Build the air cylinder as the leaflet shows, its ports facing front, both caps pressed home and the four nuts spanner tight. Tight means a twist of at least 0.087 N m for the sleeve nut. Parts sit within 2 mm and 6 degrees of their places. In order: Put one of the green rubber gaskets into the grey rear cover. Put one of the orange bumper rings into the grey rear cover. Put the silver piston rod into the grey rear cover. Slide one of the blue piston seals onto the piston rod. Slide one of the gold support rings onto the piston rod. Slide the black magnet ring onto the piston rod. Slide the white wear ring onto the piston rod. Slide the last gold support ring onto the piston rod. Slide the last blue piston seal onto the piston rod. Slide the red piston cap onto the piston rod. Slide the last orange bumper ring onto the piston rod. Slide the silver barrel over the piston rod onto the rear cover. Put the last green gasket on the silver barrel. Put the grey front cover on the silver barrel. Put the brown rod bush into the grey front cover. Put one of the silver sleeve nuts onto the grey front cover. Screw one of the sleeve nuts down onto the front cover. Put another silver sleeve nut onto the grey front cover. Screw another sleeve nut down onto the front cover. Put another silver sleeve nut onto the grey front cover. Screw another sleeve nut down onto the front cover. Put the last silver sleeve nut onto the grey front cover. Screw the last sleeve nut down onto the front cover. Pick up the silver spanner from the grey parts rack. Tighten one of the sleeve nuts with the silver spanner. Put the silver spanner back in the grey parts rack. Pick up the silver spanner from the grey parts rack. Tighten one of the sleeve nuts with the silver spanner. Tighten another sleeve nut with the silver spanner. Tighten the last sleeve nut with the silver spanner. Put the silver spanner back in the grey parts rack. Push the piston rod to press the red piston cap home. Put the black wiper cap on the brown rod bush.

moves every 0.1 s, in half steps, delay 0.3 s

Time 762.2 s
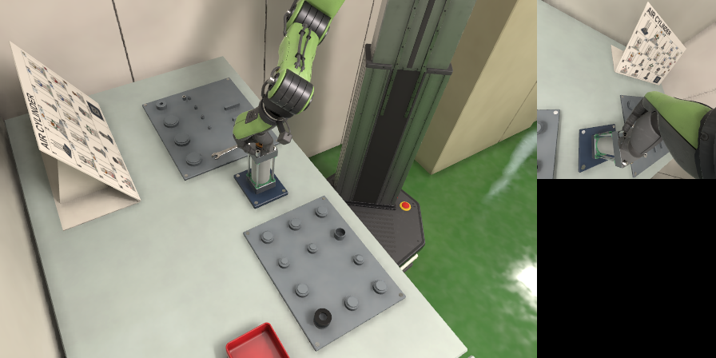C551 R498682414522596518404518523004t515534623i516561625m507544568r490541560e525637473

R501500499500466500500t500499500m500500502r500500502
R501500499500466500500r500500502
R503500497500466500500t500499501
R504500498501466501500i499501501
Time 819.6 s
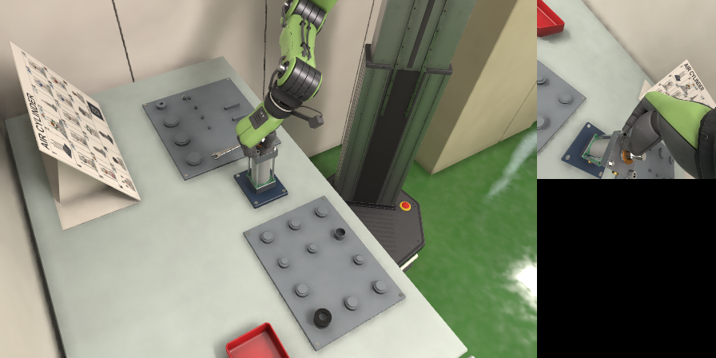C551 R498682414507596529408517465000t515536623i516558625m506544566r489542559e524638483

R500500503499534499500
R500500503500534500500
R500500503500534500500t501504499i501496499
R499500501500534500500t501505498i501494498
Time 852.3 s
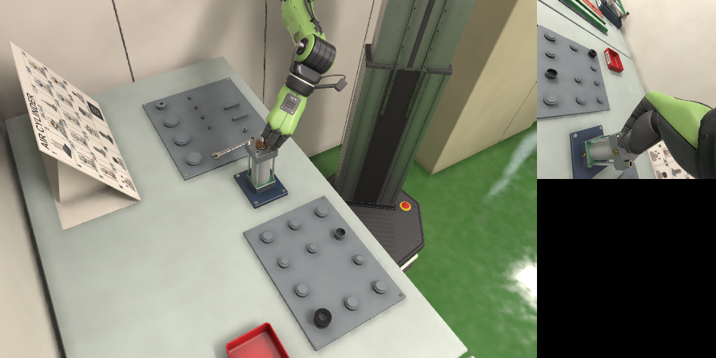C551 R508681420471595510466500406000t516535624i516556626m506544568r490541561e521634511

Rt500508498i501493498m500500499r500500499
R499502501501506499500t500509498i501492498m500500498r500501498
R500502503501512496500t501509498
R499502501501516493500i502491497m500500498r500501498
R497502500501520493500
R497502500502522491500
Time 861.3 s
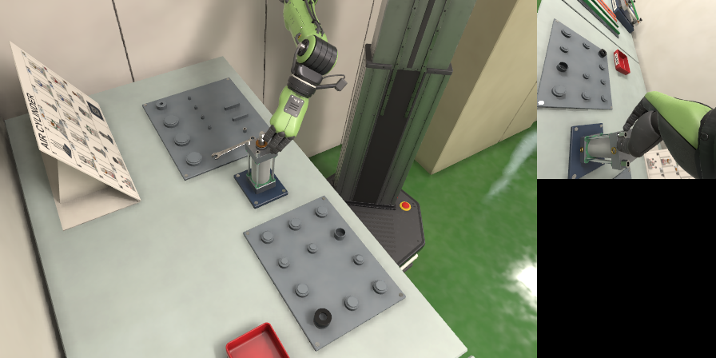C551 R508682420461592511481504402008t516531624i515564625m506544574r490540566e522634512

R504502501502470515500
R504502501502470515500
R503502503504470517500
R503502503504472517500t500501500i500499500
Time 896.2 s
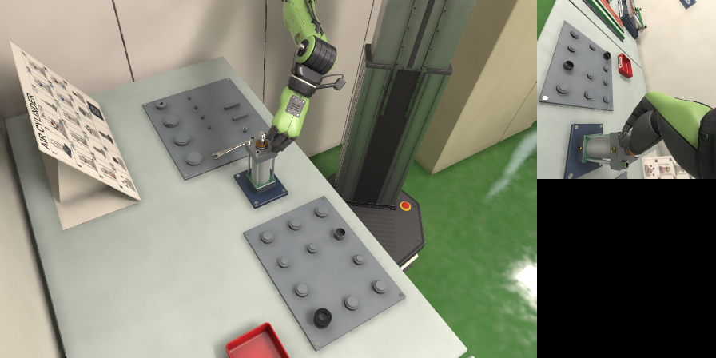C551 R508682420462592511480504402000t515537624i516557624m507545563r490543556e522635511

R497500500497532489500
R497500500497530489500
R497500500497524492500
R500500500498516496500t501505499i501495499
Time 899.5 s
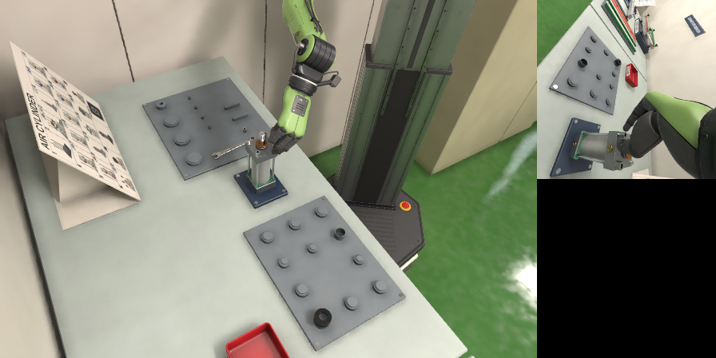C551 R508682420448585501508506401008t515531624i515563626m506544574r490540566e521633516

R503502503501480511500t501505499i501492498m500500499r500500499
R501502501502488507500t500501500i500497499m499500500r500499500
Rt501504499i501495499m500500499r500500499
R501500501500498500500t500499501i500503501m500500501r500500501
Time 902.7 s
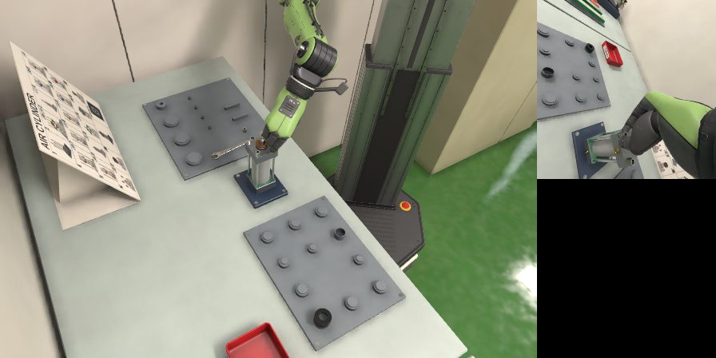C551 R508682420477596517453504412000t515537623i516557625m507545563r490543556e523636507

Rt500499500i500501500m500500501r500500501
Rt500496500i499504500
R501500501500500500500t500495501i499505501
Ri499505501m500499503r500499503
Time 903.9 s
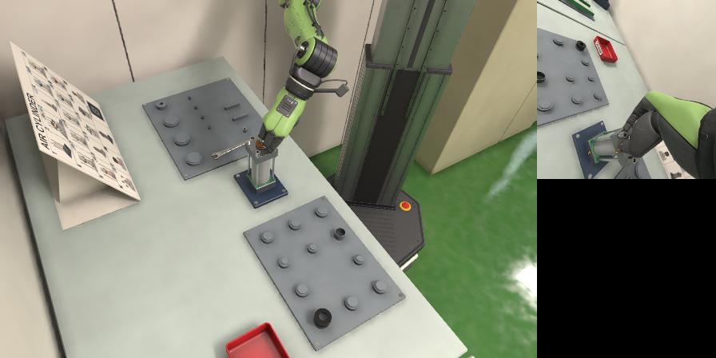C551 R508682420478596517451504413008t515531624i515563625m506544572r490541564e523636506

R504502501504468514500
R504500501504468514500
R503500503504470514500
R503502503504470514500
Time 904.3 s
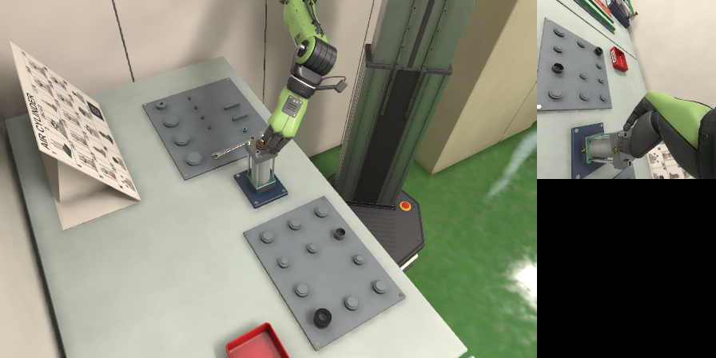C551 R508682420464593513476504403008t515531624i515564625m506544574r490540566e523635511

R504502501504470514500
R504502501504470514500
R504502501502470515500
R504502501502470515500
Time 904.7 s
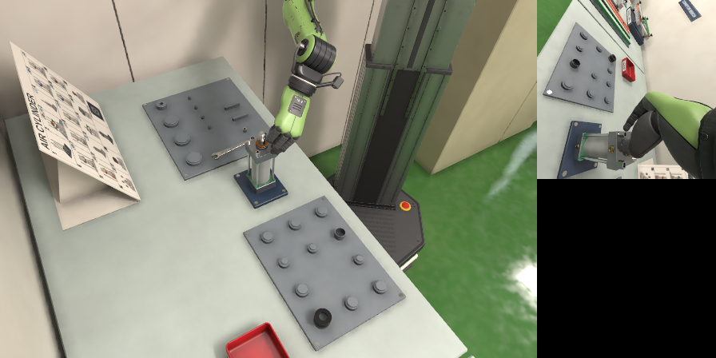C551 R508682420453588506497505400008t515531624i515564625m506544574r490540566e522633514

R503502503502470515500
R503502503502474515500t500501500i500498500
R503502503502480513500t501505499i501494498m500500499r500500499
R501502501502486507500t500501500i500499500m500500501r500500501
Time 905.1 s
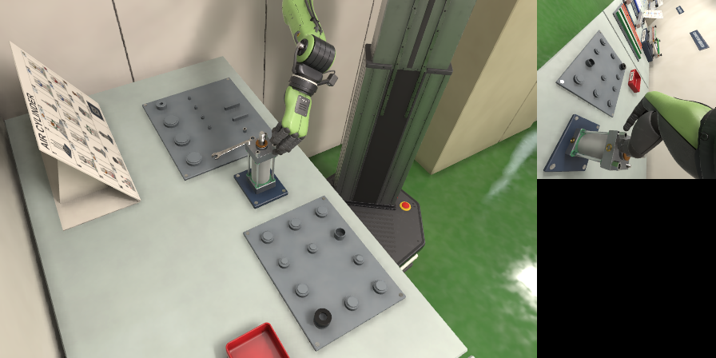C551 R508682420443582496518508402008t515531624i515564625m506544574r490540566e521632517

Rt501504499i501496499m500500499r500500499
Rt501508498i501493498m500500497r500500497
R500500500500500500500t500499501i500501501m500500501r500500501
Rt500499500i500501500m500500501r500500501
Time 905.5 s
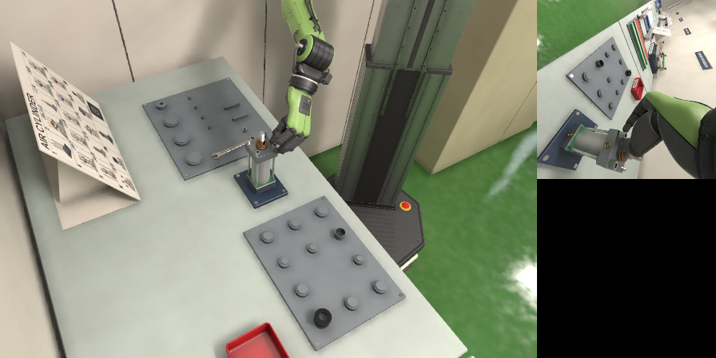C551 R508682420439578491528511405004t515533623i516561625m506544574r490540566e521631519

Rt501505499i501495499m500500499r500500499
Rt501511497i502489497m500500497r500500497
Rm500500497r500500497
R501500499500504497500t501510497i501490497m500500497r500500497
R501498499500510494500m500500497r500500497
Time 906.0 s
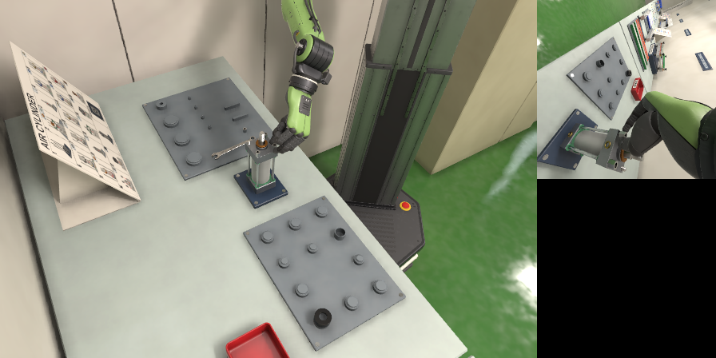C551 R508682420439578491528511405000t516535623i516558625m506544572r490540564e521631519

R500498500498518490500m500500497r500500497
R499498499498524487500t501510497i502490497m500500497r500501497
R500498497498528485500
R500498497498530485500i502489496m500500497r500501498
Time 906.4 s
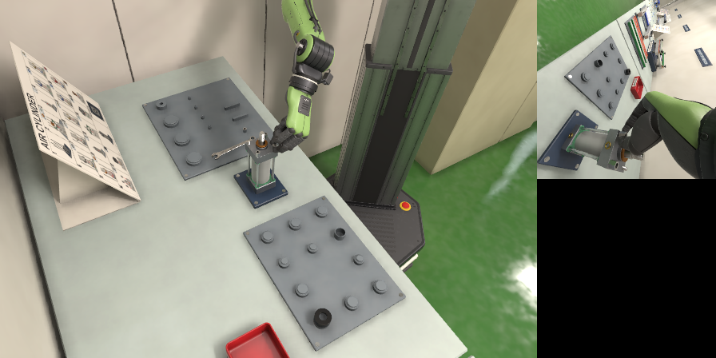C551 R508682420441580493524510403000t516536623i516557625m506544568r490540560e521632518

R497498497496530483500
R497498497496530486500
R499498499496530486500t501511497m500501498r500501499
R499498499496532486500
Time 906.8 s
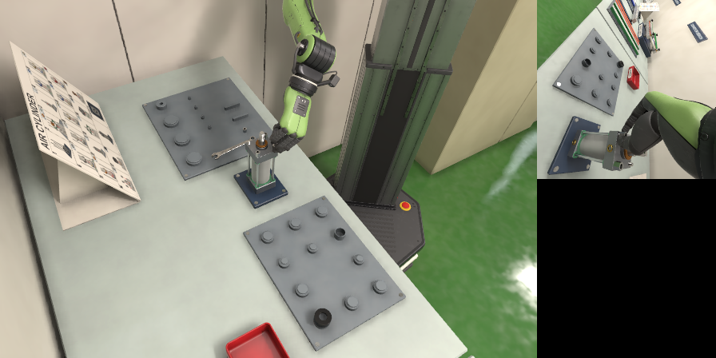C551 R508682420451587504502505400000t515536623i516557625m506544564r490542557e522633515

R497498500496532486500
R496498499496532486500
R496498499496532486500
R497498500497532489500
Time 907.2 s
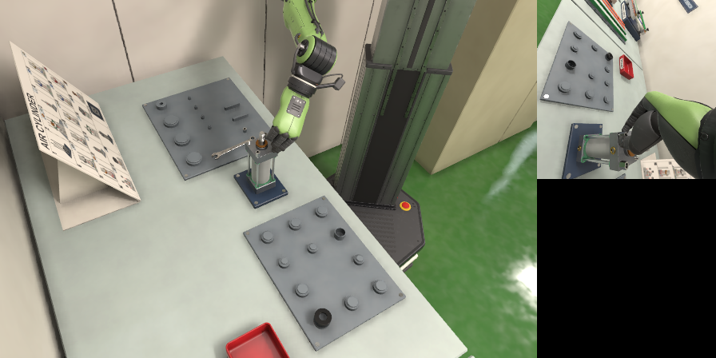C551 R508682420462592511480504402000t515537624i516557625m506545563r490543556e522635511

R497498500497532489500
R497498500497532489500
R497498500497528489500
R499500499497524492500
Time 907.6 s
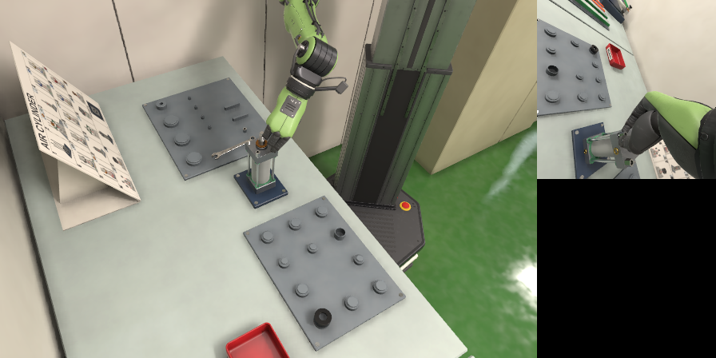C551 R508682420473595516461504408000t515537624i516557625m506545563r490543556e523635509

R500500500498516496500t501505498i501494498
Rt500499500i500502500
R500498500t500497500i499503500
R500498500500500500500t500495501i499505501
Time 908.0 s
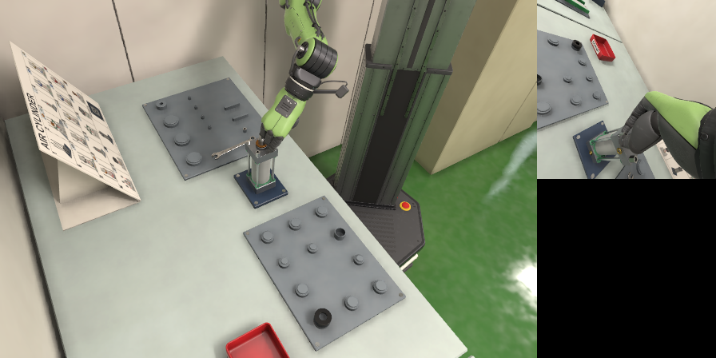C551 R508682420483597518444505418000t515538623i517556624m506545563r490543556e524637506

Rt500495501i499504501m500500501
R500500500t500495501i499504501m500499505r500498504
Rm500498507r500499505
Ri500502500m500498505r500499505
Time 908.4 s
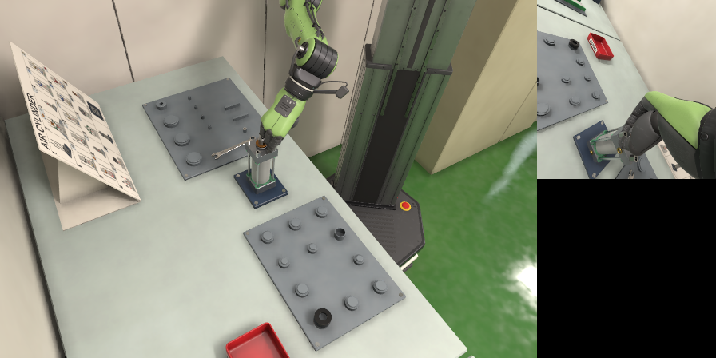C551 R508682420483597518443505418004t515534624i516560625m506545563r490543556e524637505

Rm500498504r500499506
Ri500501500m500501505
hold
Rt500499500
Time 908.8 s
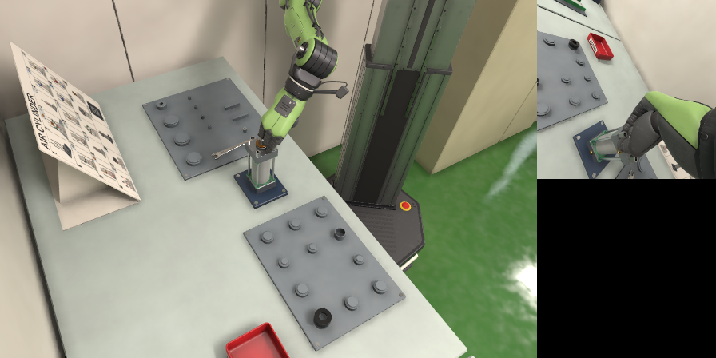C551 R508682420483597518443505418007t515531624i515563625m506542570r490541563e524637505

hold
hold
R501500499500492503500
R503498500502484504500
R503498500503476508500
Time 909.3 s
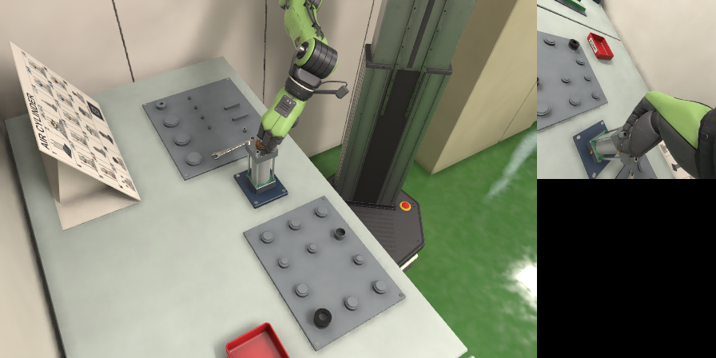C551 R508682420483597518443505418009t515530624i515563625m506544574r490540566e523637505

R503500503503470511500
R504502501503468511500
R504502501503468511500
R503500500504468514500
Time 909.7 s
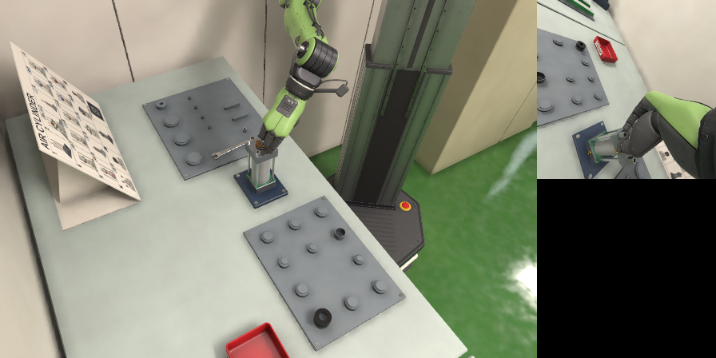C551 R508682420476596517454504411009t515530624i515563625m506544574r490540566e523636508

R503500500504468514500
R504500501504468514500
R504502504504470514500
R503502503504470514500
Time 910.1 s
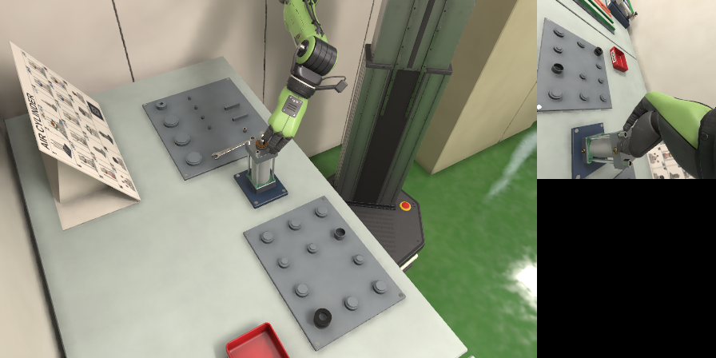C551 R508682420464593512476504403009t515530624i515563625m506544574r490540566e522635511

R504502501504470514500
R504502501504470514500
R504502501502470515500
R503502503502470515500
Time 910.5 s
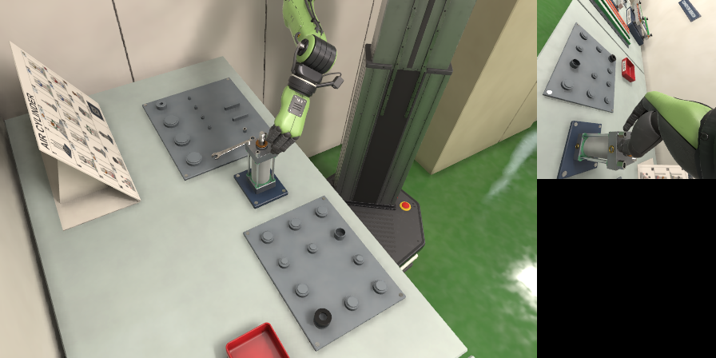C551 R508682420453588506497505400009t515530624i515563625m506544574r490540566e522633514

R503502503502472515500t500501500i500499500
R503502503502476513500t501506499i501495499
R503502503502482510500t500501500i500499500
Rt501505499i501496499
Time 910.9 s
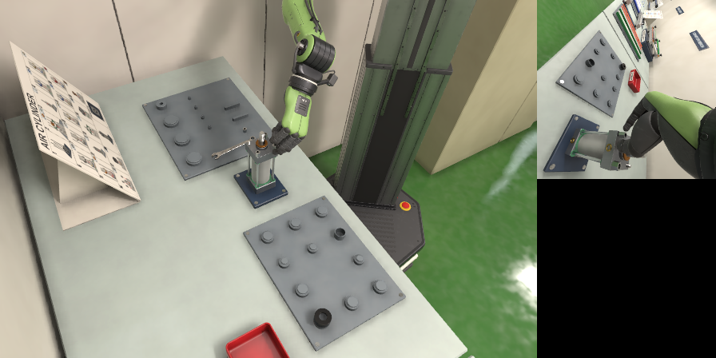C551 R508682420443582496518508402009t515530624i515563625m506544574r490540566e521632517

R500500500501498501500t500499500i500501500
hold
R500500500500500500500t500503501i500498501
hold
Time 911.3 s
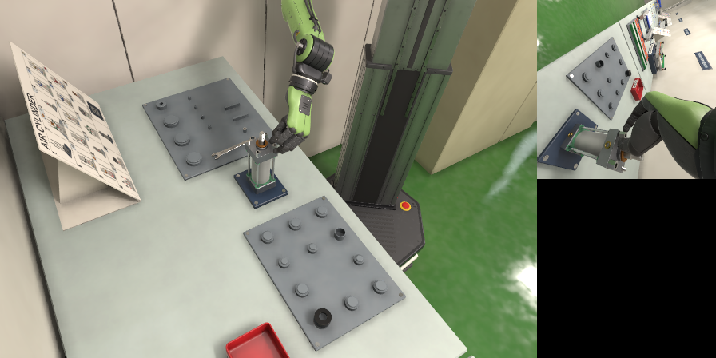C551 R508682420439579491528510405004t515533624i516560625m506544574r490540566e521631519

Rt500504500i500496500
Rt500505498i500495498
Rt500509497i501491497m500500497r500501498
Rt501510497i502490497r500500497
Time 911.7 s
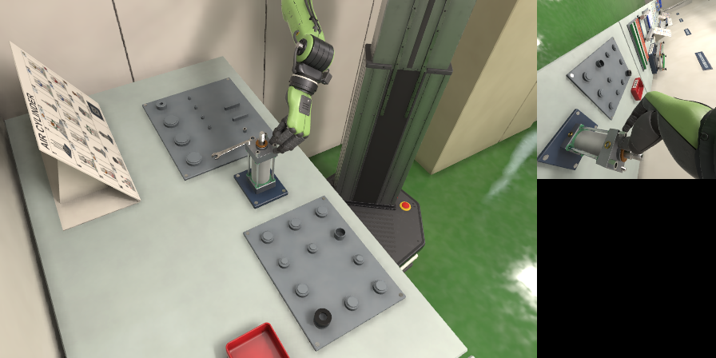C551 R508682420439579491528511405001t515535625i516559626m506544574r490540566e521631519

R501500499500504497500t501512496i502489496m500500497r500500497
R501498499500510494500i502489496m500500497r500500497
R500498500498516490500t502513496i502488496m500500497r500500497
R500498497498524487500m500500497r500500497
R500498497498528485500m500500497r500501497
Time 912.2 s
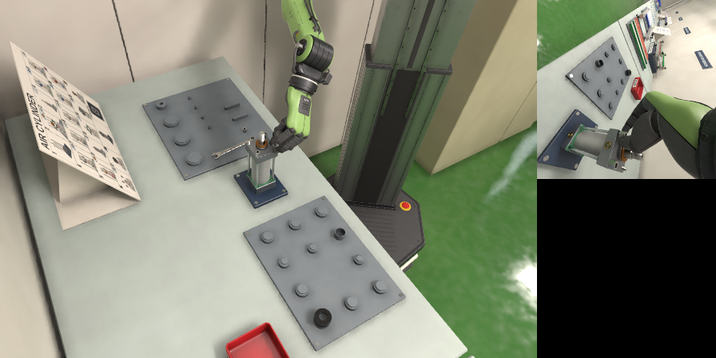C551 R508682420440580493525510404000t515536624i516558625m506544570r490540562e521631518

R499498499498530485500
R497498497498530485500t501511496i501489496m500500497r500501498
R497498497498530485500t501510497i501490497m500500497r500501498
R499498499496530486500t501506498i501494498
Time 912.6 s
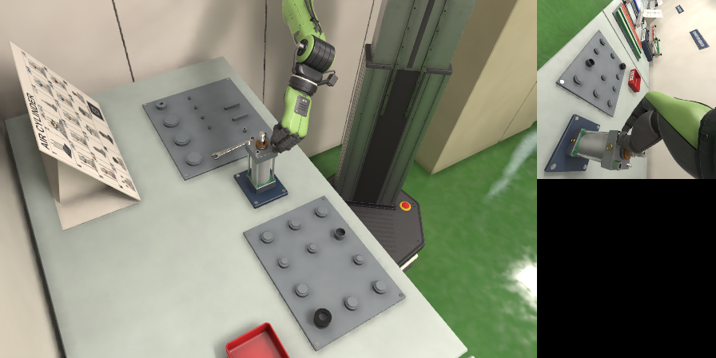C551 R508682420448585501508506400000t515537624i516558625m506544566r490541558e522633515

R499498499496530486500t501503499i501496499m500501500r500501500
R497498497496532486500m500500502r500500502
R497498497496532486500m500500503r500499503
R499498499496532486500m500499503
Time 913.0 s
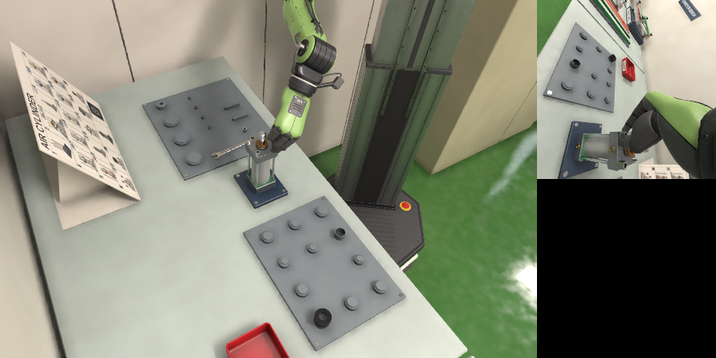C551 R508682420459591510486504401000t515537624i516558626m506544564r490542557e522634512

R497500500495532488500
R496500499497532489500t501505499i500495498r500500501
R496498499497532489500
R497500500498530490500
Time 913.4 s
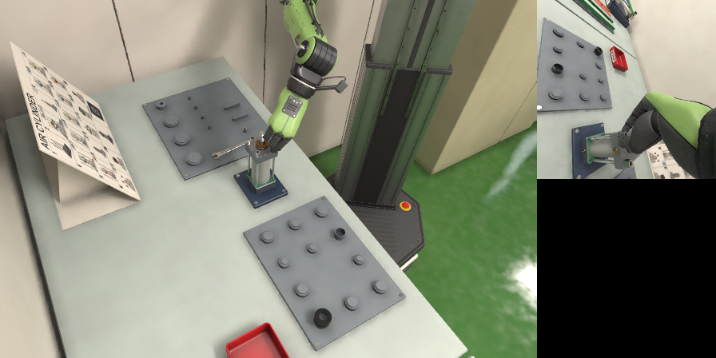C551 R508682420471595515464504407000t515536624i516558626m507544567r490541559e523636509

R497500500497524492500t500503499
R499498501497516495500t500502500i500499500
Rt500499500i500500501
Rt500497500i500501500
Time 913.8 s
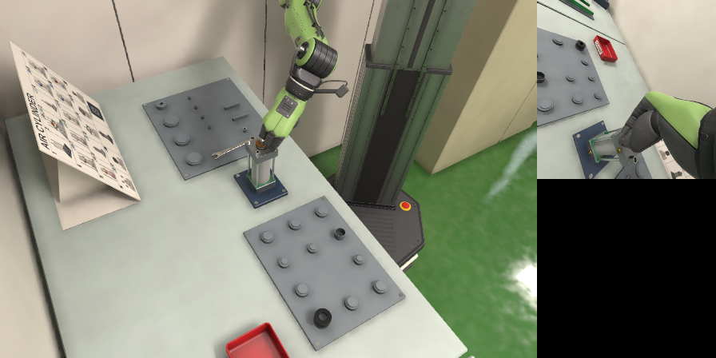C551 R508682420482597518445505416000t515538624i516555624m507544568r490542560e524637506

R500500500t500496500i500502500
Rt500495500i499505499m500500501
Rt500496500
Rt500496500i499504500m500500503r500499503
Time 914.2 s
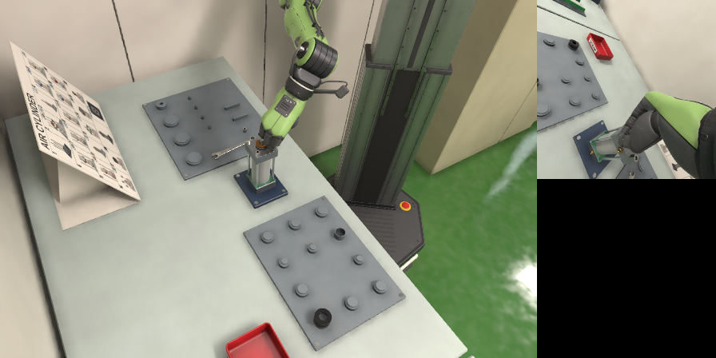C551 R508682420483597518443505418000t515536624i516557625m507544567r490542560e523637506

Rm500500504r500499504
R500500500501496501500i500502501m500500504r500499504
R500500500502488504500r500500503
R503500500502480507500t500499500m500500502r500500502
